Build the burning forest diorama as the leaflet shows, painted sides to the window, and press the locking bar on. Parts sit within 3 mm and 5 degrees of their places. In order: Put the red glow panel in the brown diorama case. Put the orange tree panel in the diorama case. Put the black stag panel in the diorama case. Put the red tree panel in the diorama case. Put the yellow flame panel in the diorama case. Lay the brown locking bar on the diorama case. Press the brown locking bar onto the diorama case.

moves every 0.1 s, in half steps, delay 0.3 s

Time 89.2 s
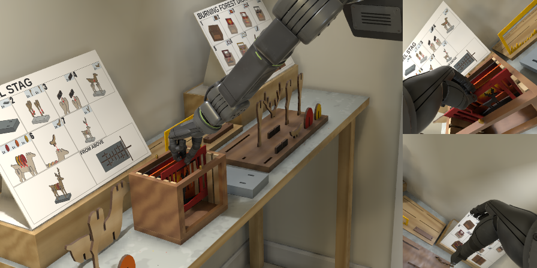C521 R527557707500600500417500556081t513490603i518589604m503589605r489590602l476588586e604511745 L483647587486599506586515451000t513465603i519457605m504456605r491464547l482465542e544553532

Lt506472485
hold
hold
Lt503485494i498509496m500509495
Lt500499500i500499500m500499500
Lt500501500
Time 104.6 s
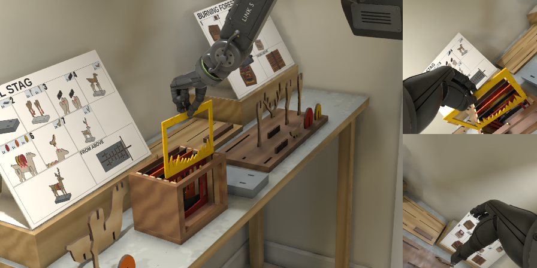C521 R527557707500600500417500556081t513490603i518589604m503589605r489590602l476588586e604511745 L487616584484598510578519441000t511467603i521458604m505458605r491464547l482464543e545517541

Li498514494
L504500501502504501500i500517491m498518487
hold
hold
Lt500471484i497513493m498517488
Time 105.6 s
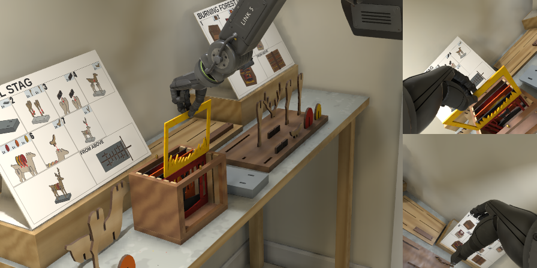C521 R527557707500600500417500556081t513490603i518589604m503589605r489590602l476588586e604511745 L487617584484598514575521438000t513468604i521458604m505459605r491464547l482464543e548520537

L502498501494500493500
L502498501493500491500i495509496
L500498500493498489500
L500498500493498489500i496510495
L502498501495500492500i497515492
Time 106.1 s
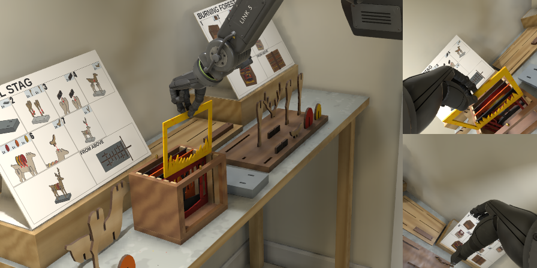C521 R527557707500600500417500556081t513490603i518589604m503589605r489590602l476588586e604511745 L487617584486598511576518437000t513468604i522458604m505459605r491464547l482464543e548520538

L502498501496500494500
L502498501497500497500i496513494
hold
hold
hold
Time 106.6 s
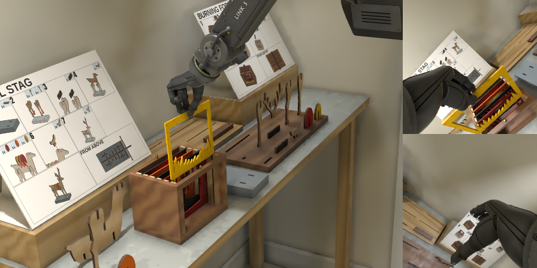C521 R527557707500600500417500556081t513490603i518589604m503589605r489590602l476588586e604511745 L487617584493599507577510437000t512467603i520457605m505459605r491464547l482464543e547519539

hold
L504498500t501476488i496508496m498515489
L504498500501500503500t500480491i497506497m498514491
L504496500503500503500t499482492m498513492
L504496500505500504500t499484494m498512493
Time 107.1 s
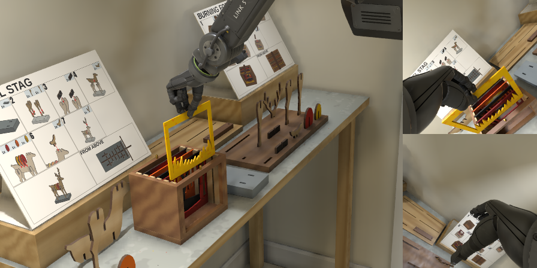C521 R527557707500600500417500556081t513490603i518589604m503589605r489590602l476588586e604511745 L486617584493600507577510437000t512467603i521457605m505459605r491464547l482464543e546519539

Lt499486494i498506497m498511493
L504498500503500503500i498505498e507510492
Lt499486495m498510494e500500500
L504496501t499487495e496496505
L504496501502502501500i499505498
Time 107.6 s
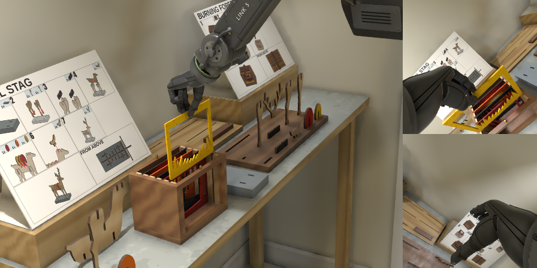C521 R527557707500600500417500556081t513490603i518589604m503589605r489590602l476588586e604511745 L487617584491599509577512437000t512468604i520457605m506459605r491464547l482464543e548520537

Lm499509494
Lt499488495
L504498500500500500500
Lm499509495
Lm499508495
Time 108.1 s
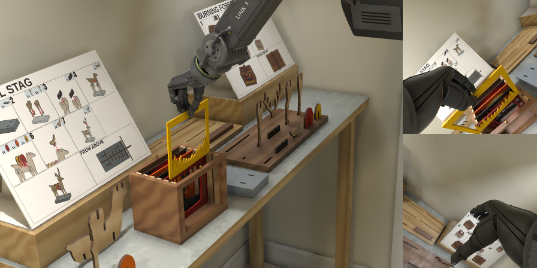C521 R527557708500600500417500556081t513490603i518589604m503589605r489590602l476588586e604511745 L487616584490599510576514437000t512468604i519456605m505459605r491464547l482464543e549520537

L502498501
L501500503501504498500e488494509
L501500503501506498500
L501500503501508496500
L504500501501508496500
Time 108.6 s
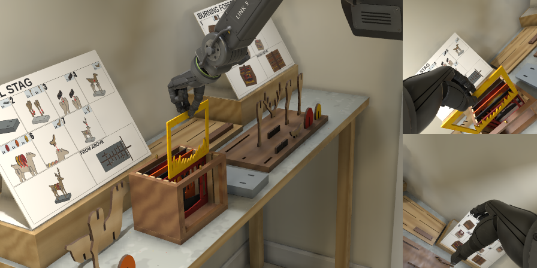C521 R527557707500600500417500556081t513490603i518589604m503589605r489590602l476588586e604511745 L487616584491599510576514437000t512469604i519456605m504459605r491464547l482464543e549520537

L504500501500508496500
L504502501
L504500501501506498500
hold
hold
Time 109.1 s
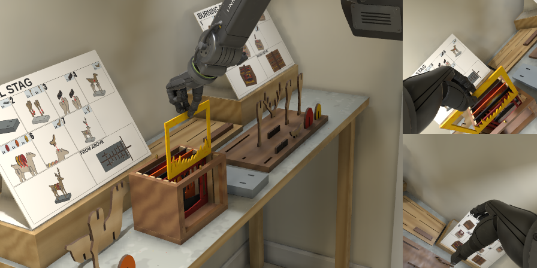C521 R527557708500600500417500556081t513490603i518589604m503589605r489590602l476588586e604511745 L487617584494599511573512433000t512469604i519456605m504459605r491464547l482464543e544516542

hold
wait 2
L504500501
L506502502
hold
L504502501
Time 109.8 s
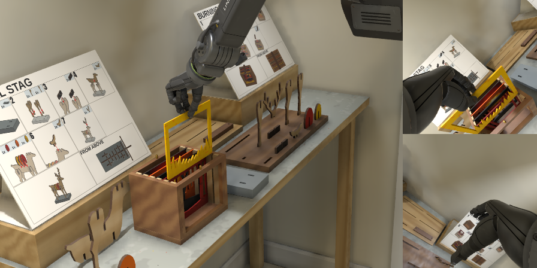C521 R527557707500600500417500556081t513490603i518589604m503589605r489590602l476588586e604511745 L487617584495599511572512432000t512469604i519456605m504459605r491464547l482464543e542515544

L504500501
hold
hold
L504500501
L503502503500502500500
L502504501
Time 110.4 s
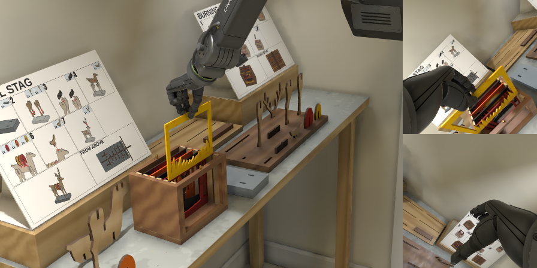C521 R527557707500600500417500556081t513490603i518589604m503589605r489590602l476588586e604511745 L487618584494599511572512432000t512469604i519456605m504459605r491464547l482464543e542516544

L502504501
L502504501t499488496m501507496
L504504501
L504504500
L504504500i499505498m498506497
hold
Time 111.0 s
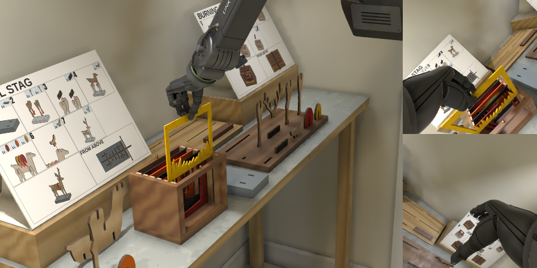C521 R527557707500600500417500556081t513490603i518589604m503589605r489590602l476588586e604511745 L487619585495599512571512431000t512469604i519456605m505459605r491464547l482464543e541517544

hold
hold
L504504501
L504508501
L504516501
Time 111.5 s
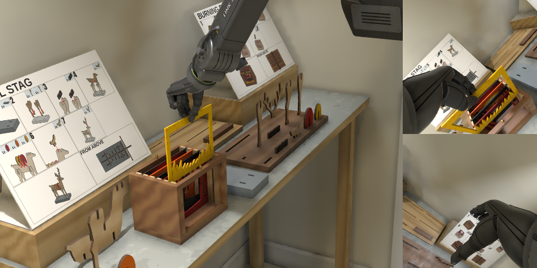C521 R527557707500600500417500556081t513490603i518589604m503589605r489590602l476588586e604511745 L487620584495599511571512431000t512469604i520456605m506459605r491464547l482464543e541518543

L504520501
L504524501
L504526501
L504530501
L504534500
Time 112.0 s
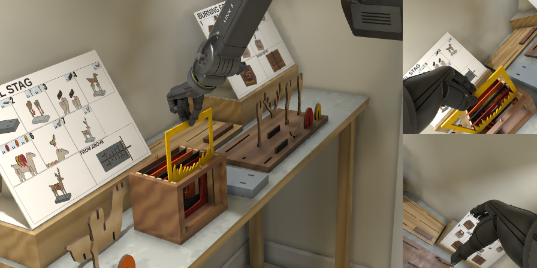C521 R527557707500600500417500556081t513490603i518589604m503589605r489590602l476588586e604511745 L487622584495599511571512431000t512469604i520456605m506459605r491464547l482464543e541520542

L503538499
L503540499t500487495m498507496
L503540499
L503540499
L503540499
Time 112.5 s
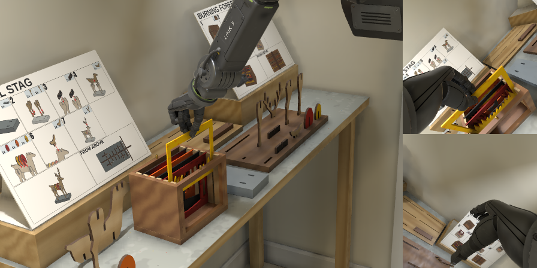C521 R527557707500600500417500556081t513490603i518589604m503589605r489590602l476588586e604511745 L487629584495599512571512431000t512469604i520456605m506459605r491464547l482464543e540527539

L503540499
L502540501
L501538503
L501534503
L501530503
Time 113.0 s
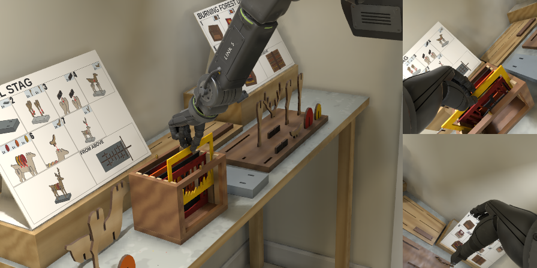C521 R527557707500600500417500556081t513490603i518589604m503589605r489590602l476588586e604511745 L487638584495599512571512431000t512469604i520456605m505459605r491464547l482464543e538536537

L503528503
L504524501
L504520501
L502516501
hold
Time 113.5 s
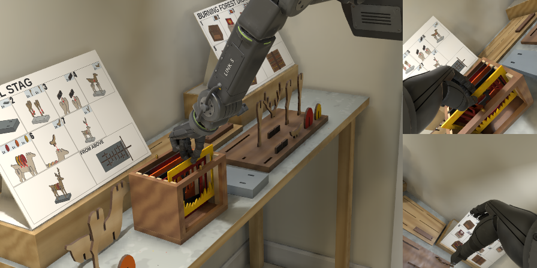C521 R527557707500600500417500556081t513490603i518589604m503589605r489590602l476588586e604511745 L487645584495599512571512431000t512469604i520456605m505459605r491464547l482464543e536542537

hold
hold
hold
hold
hold
L504502501
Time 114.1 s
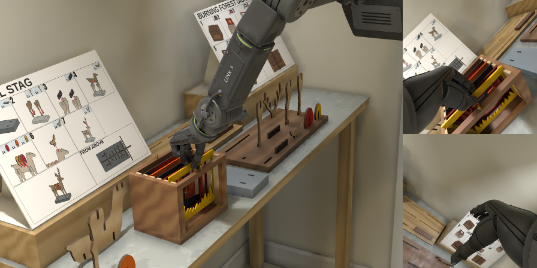C521 R527557707500600500417500556081t513490603i518589604m503589605r489590602l476588586e604511745 L487648584495599511571512431000t512469604i520456605m505459605r491464547l482464543e535545537

L502504501
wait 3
Lt500490497i499504499m499505498
Lt500497499i500501499m500502499
Lt500501500i500499500m500499500
Lt500501500
Lt500501500i500498500m500498500
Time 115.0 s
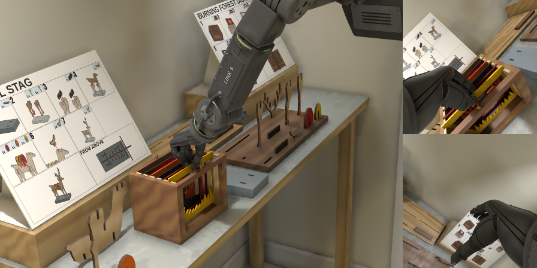C521 R528557707500600500417500556081t513490603i518589604m503589605r489590602l476588586e604511745 L487648584495599511571512431000t512469604i520456605m505459605r491464547l482464543e535545538

L504498501
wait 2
Lt500502500i500498500m500498500
L501498503
L501496503t500504500i500495500m500492500r500501503l500501503
L501494503t500502500
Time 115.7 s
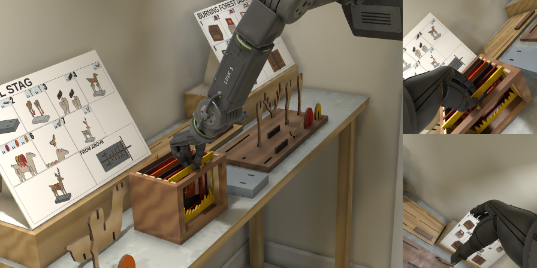C521 R527557707500600500417500556081t513490603i518589604m503589605r489590602l476588586e604511745 L487649584495599511571512431004t512472604i520454605m505457605r491464547l482464543e535545538

L501490503t501500500m500492500r500502506l501502505
L501484503t500501500i500496500m500490501r500500503l500501503
L502476501m500491501r500499503l500500502
L504468501i500497501m500497501r500500502l500500501
L504472501m500501500r500500502l500500501
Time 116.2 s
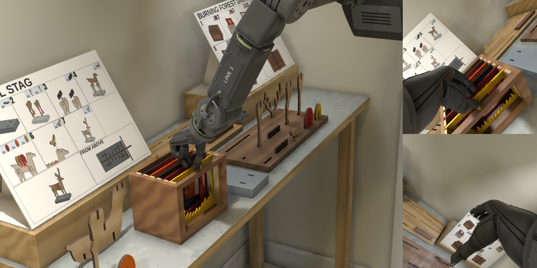C521 R527557707500600500417500556081t513490603i518589604m503589605r489590602l476588586e604511745 L486648584495599511571512431011t512475604i520449605m505452604r491465550l481466545e535545537

hold
Lm500502500r500500501l500500501
Lr500501501
hold
Ll501501501
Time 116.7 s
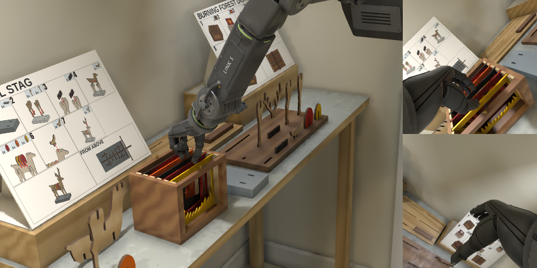C521 R528557707500600500417500556081t513490603i518589604m503589605r489590602l476588586e604511745 L486643585495599511571512431018t512475604i520445606m505445605r491465554l481466549e537541537

L501498503498500499500t500501500m500499500
L498494506496500499500
L491492512492502497500t500502500i500499500m500498500
L486490516491504495500
L481488523489504494500t500502500i500498500m500498500
L477486528486504493500m500499500
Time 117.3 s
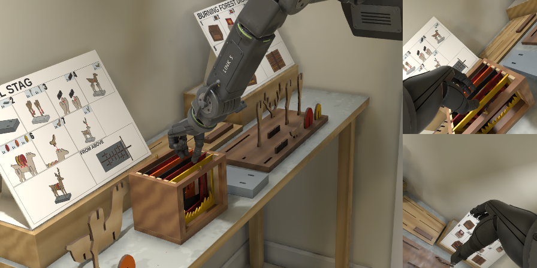C521 R527557707500600500417500556081t513490603i518589604m503589605r489590602l476588586e604511745 L486643585495599511571511431018t512476604i520445606m505445605r491466555l482467550e537541537

L475486533484506492500t500502500i500498500m500499500
L474488537482506491500m500499500
L475490540486504493500i500498500m500498500
L479492546491500497500
L484496554496496499500t501502501i500498500m500498500
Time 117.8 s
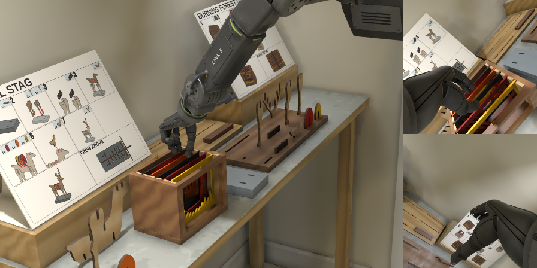C521 R527557707500600500417500556081t513490603i518589604m503589605r489590602l476588586e604511745 L482641589500600502570502428023t512478604i520443606m505443605r491466555l482467550e535543538

L490498562499494502500m500499500
L498500574501494503500t500502500m500499500
L504500587501494503500m500499500
L513500598503492503500t500502500i500498500m500498500
L519500611503492503500
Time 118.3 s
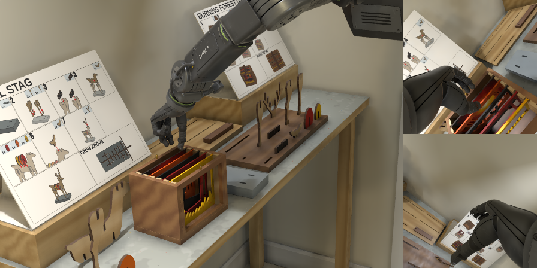C521 R527557707500600500417500556081t513490603i518589604m503589605r489590602l476588586e604511745 L477640597504600496569495428027t512480605i520441606m505441605r491466555l482467550e531550540

L524500620503492503500t500502500m500498500e466570541
L532500629503492503500
L538500633503492503500i500499500
L541500637503492503500t500501500m500499500
L542500635501492503500t500502500i500498500m500498500
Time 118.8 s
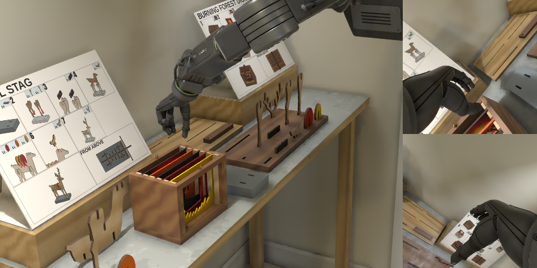C521 R527557707500600500417500556081t513490603i518589604m503589605r489590602l476588586e604511745 L479641618503600497573496432032t513483605i520438606m505438605r491466555l482467550e526562545

L542502630501492503500
L541506626501492503500t500502500i500498500
L538508623501492503500
L537510625501492503500m500499500
L537514626501492503500t500501500
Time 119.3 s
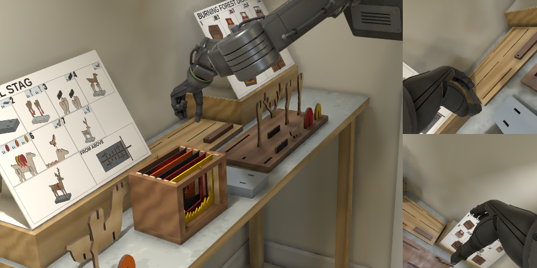C521 R527557707500600500417500556081t513490603i518589604m503589605r489590602l476588586e604511745 L485642643501600499577498436035t512485605i520437606m505436606r491466555l482467550e519579559

L537516626501492503500
L538522623499492502500e503550625
L536526616500492500500
L535530609502492501500
L532534597502492501500
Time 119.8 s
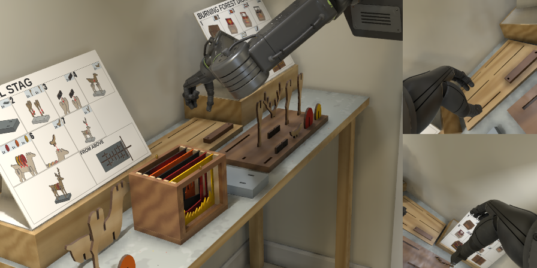C521 R527557708500600500417500556081t513490603i518589604m503589605r489590602l476588586e604511745 L493644671500600499581499441039t512486605i520435606m505435606r491466555l482467550e517595581

L530536588
L526536574501494503500
L522536561501494503500
L519538547500494500500
L515544535
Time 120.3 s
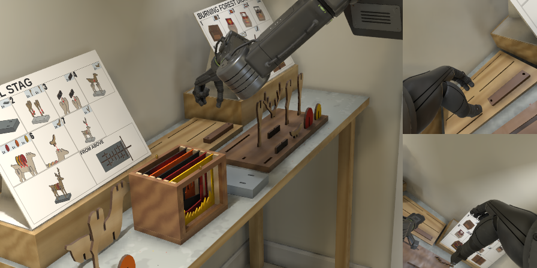C521 R528557708500600500417500556081t513490603i518589604m503589605r489590602l476588586e604510745 L499651693501600499584499446039t512487605i520435606m505435606r491466555l482467550e520603604

L512550526
L510554521e519510530
L509554516
L508552514
L505546508
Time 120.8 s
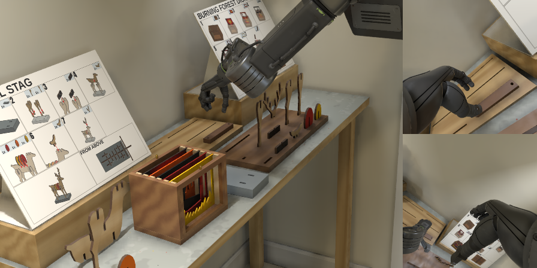C521 R528557708500600500417500556081t513490603i518589604m503589605r489590602l476588586e604510745 L503659703501600499586499448039t512487605i520435606m505435606r491466555l482467550e525606615

L504538506
L504526501
hold
hold
L501500498
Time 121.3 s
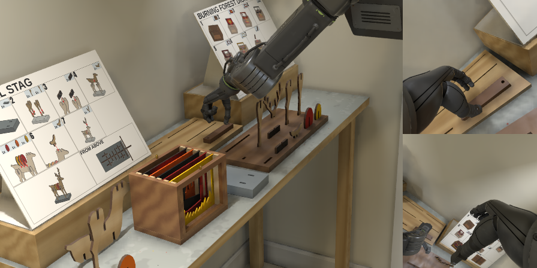C521 R528557708500600500417500556081t513490603i518589604m503589605r489590602l476588586e604510745 L504670706501600499586499448039t512487605i520435606m505435606r491466555l482467550e529608620

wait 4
L499498497
hold
hold
hold
L503508499503500503500t500499500i500501500m500501500
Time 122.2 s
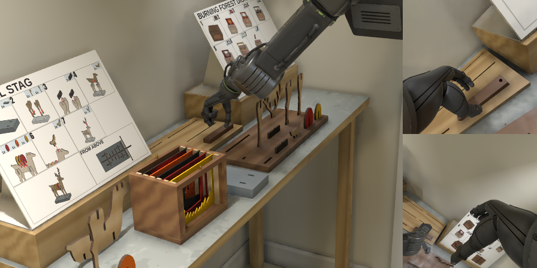C521 R528557708500600500417500556081t513490603i518589604m503589605r489590602l476588586e604510745 L504672706500600499586499448039t512487605i520435606m505435606r491466555l482467550e529609620

L504518500504502506500
L503524499
L501526498
L501524498
L501520498
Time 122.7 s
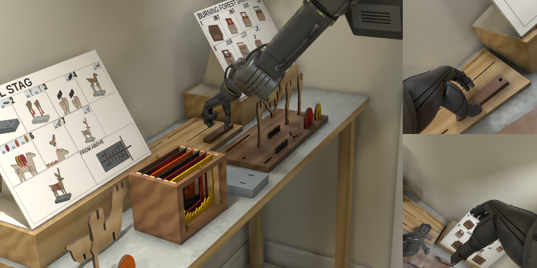C521 R528557708500600500417500556081t513490603i518589604m503589605r489590602l476588586e604510745 L504673706499600501585501448037t512486605i520436606m505435606r491466555l482467550e530609620

L503514499
L500508500
hold
hold
hold
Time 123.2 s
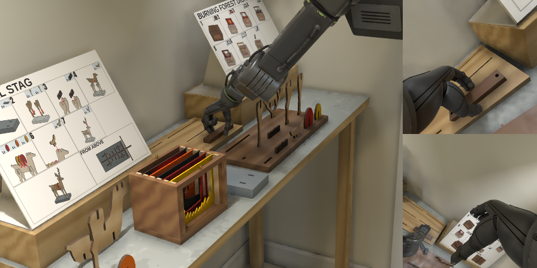C521 R528557708500600500417500556081t513490603i518589604m503589605r489590602l476588586e604510745 L503678706498600501585502448037t512486605i520436606m505436606r491466555l482467550e532610621

hold
Lt500495500i500506500m500505500
hold
Lt500495500i500507500m500506500
Lt500495500i500507500m500506500
Lt500495500i500507500m500506500
Lt500495500i500507500m500506500
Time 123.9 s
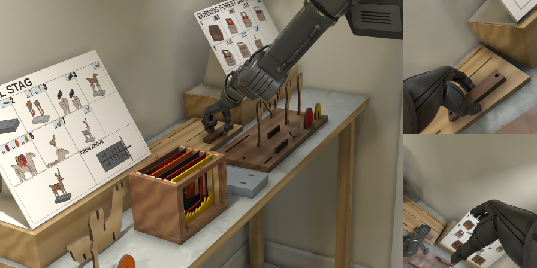C521 R528557708500600500417500556081t513490603i518589604m503589605r489590602l476588586e604510745 L503678707498600501585502448030t512483605i520440606m505439606r491466555l482467550e532611622

Lt500500499i500502499m500506500
Lt501494499i499505499m500502499
Lt501486496i499507497m500504497r500500498l500500498
Lt502479494i498510497m500506496
L503498499t502479494m500507497r500500497l501500498
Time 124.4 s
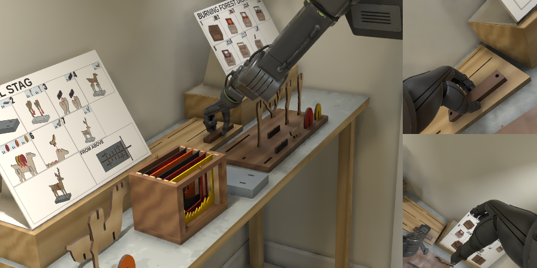C521 R528557708500600500417500556081t513490603i518589604m503589605r489590602l476588586e604510745 L503678707498600501585502448021t512480605i520447606m505447606r491466555l482467550e532610622

Li498511496m499508497l501499498
Lr500500498
Lr500500498l500500498
hold
Lr500500498l500500498
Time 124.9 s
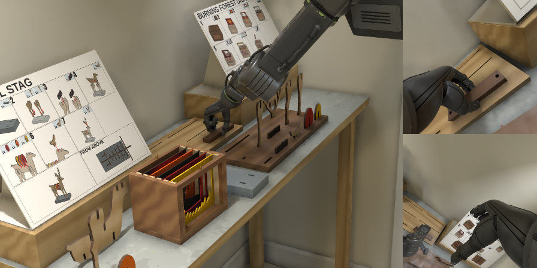C521 R528557708500600500417500556081t513490603i518589604m503589605r489590602l476588586e604510745 L503678707498600501585502448019t512478604i520447606m506446605r491466553l483467547e532611622

hold
L501488498r500499498l500499498
L503478499
L501464496
L501454496r500499498l500499499e479488488
L500440496
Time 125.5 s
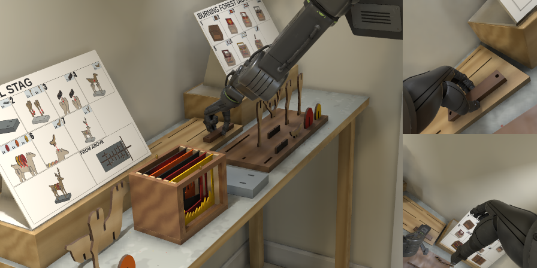C521 R528557708500600500417500556081t513490603i518589604m503589605r489590602l476588586e604510745 L503678707498600501585502448019t512478605i520447606m505447605r492466549l482466544e532611622

L498432493
L499426491500502500500
L497424484500506500500
L495426473500514500500
L490430458499524497500
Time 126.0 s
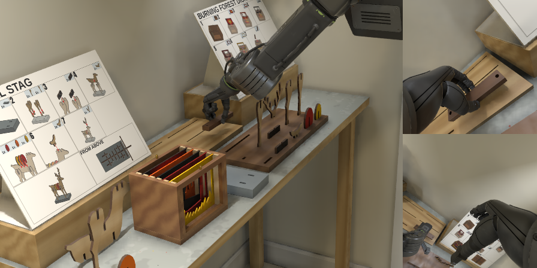C521 R528557708500600500417500556081t513490603i518589604m503589605r489590602l476588586e604511745 L503668706498600501585503448019t512478605i520447606m505447605r492465547l482465543e528609619

L482434440499534497500e450458422
L476436421499540497500
L472442402499542497500
L471446387499544497500
L474452380497546497500
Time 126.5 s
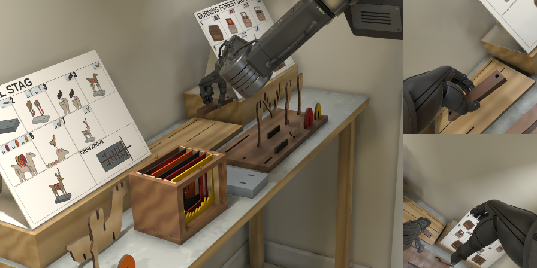C521 R528557708500600500417500556081t513490603i518589604m503589605r489590602l476588586e604511745 L501653699498600501577502436019t512478605i520447606m505447605r492465547l482465543e521604609

L477458377499546497500
L478464379498548499500
L481468382498548499500
L481472382500548500500
L481476382501548498500
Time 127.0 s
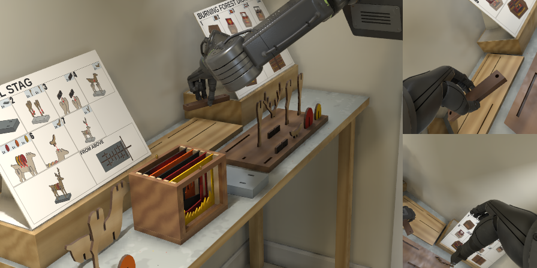C521 R528557708500600500417500556081t513490603i518589604m503589605r489590602l476588586e604510745 L495643676500600500554500416019t512478605i520447606m505447605r492465547l482465543e514591584

L478482379501548498500
L478484379501548498500
L478488379500548500500
L478488381500548500500
L481488384502546501500
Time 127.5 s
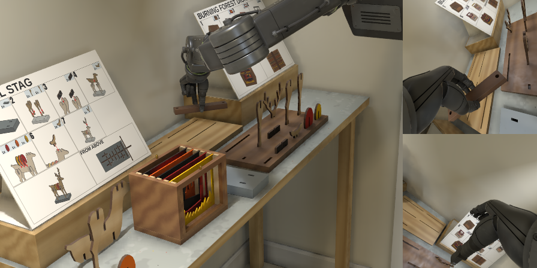C521 R527557707500600500417500556081t513490603i518589604m503589605r489590602l476588586e604511745 L492638652500600500522500402019t512478605i520447606m505447605r492465547l482465543e516575562

L482488387502546501500
L483490389500544500500
L479492394500542500500
L480494397501540498500
L479498401501538498500
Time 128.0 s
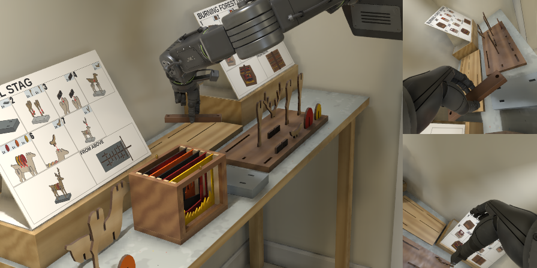C521 R527557707500600500417500556081t513490603i518589604m503589605r489590602l476588586e604511745 L487636628499600500489500401018t512478605i520447606m505447605r492465547l482465543e522565550

L482506404500534500500
L484512411500530500500
L485518418500528500500
L487522425500524500500
L488524434500522500500
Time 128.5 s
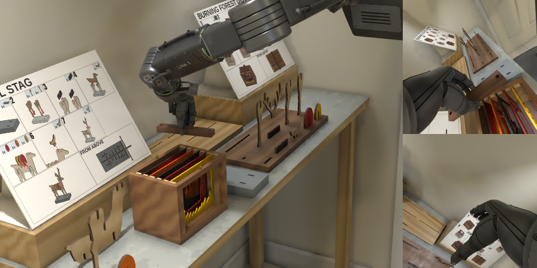C521 R527557707500600500417500556081t513490603i518589604m503589605r489590602l476588586e604511745 L483636608500600501463501407018t512478605i520447606m505447605r492465547l482465543e525561546

L489522443499518502500
L492520452497516501500
L494516464497512501500
L498510476
L500504487500504500500
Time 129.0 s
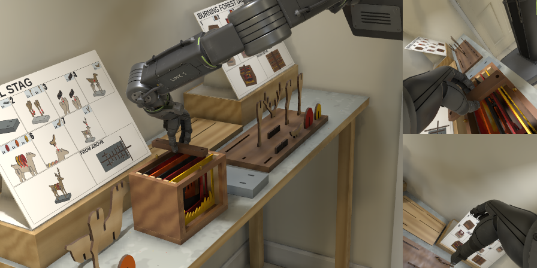C521 R527557707500600500417500556081t513490603i518589604m503589605r489590602l476588586e604511745 L480641594500600501448501414018t512478605i520447606m505447605r492465547l482465543e524563547

hold
hold
L504498501
hold
hold
